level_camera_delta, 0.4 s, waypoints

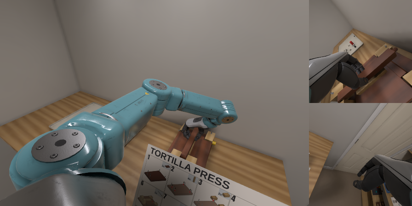R 428 210 -75, 0 100 0, 87 0 50, 7, tips 15 31 124, 15 63 125, 7 44 74. L 180 499 510, 1 100 2, 86 0 -51, 19, tips 16 -30 124, 23 -63 125, 6 -63 125. Base. Head 60 31. Camera 615, 0 52 86, 100 0 0

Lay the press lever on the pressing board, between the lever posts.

R500500500500500500501i500500500m500500500 L500514500500500500486t502481494i499511497m500508497
